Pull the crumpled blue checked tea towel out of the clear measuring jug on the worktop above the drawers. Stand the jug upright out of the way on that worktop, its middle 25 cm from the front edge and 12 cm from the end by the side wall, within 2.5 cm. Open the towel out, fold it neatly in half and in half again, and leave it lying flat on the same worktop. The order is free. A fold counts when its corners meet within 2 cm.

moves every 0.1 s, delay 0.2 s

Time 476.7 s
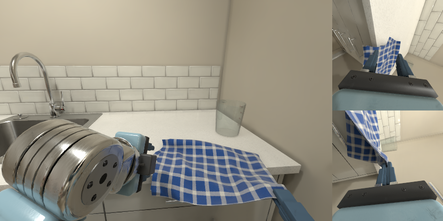C517 R555560304512491599499400492003e588568177 L485555320518555582512417554051e452587230

L502519489505499499500e446538579
L502521492505498498500e459533576
L503522496503498499500e476524559
L504520500502499500500e487516544
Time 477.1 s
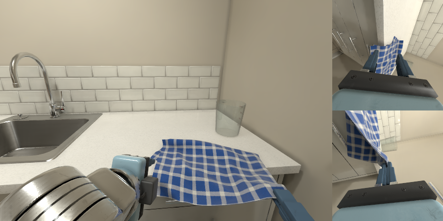C517 R555560304512492599499400492003e588568177 L486562316518549585510413548051e435601253

L504518502500500500500e491513534
L504513503e495507523
L503509502e497505515
L502505501e499502509
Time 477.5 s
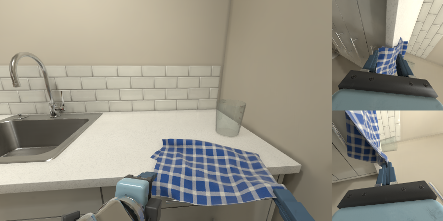C517 R555560304512491599499400492003e588568177 L488570316517546587508411546051e431607267

hold
L500499500
hold
hold
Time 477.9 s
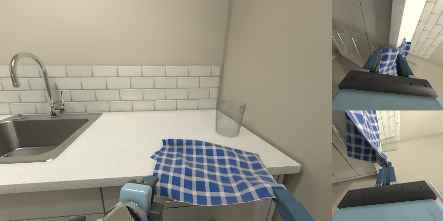C517 R555560304512491599499400492003e588568177 L488572316517547587508412546051e430608270

hold
hold
hold
L501499499
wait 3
L501499501500500500503
L501501503501500500508
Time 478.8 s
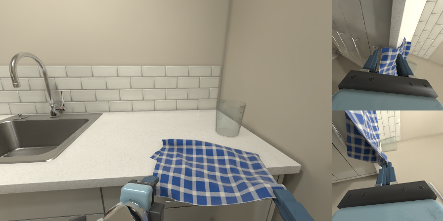C517 R555560304512491599499400492003e588568177 L489572316517547587508412546051e430607269

L503503506
L504505508501500500503e499503511
L504504509
L503503509501500500500
